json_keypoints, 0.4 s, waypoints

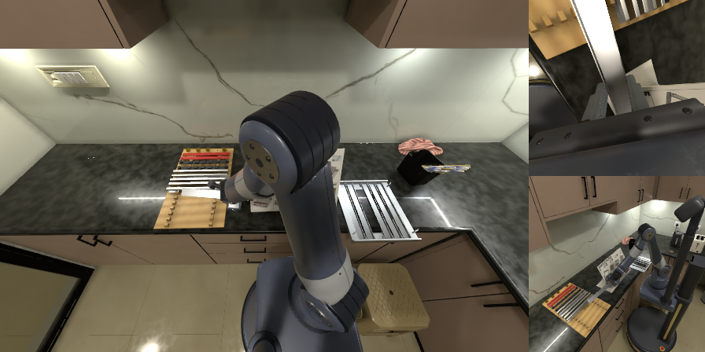R 410 267 157, 47 9 -88, 88 -6 47, 31. Base. Head 0 52. Camera 16 155 787, 62 0 -78, 0 -100 0
{"arm": {"points": [353.0, 257.1, 262.6, 387.1, 269.0, 145.3, 432.2, 265.7, 169.2]}, "base": [0.0, 0.0, 0.000], "head": [0.000, 0.899]}

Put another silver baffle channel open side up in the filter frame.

{"arm": {"points": [353.7, 175.6, 383.6, 393.5, 175.5, 270.0, 411.2, 170.4, 277.9]}, "base": [0.1, 0.0, 0.000], "head": [-0.001, 0.898]}
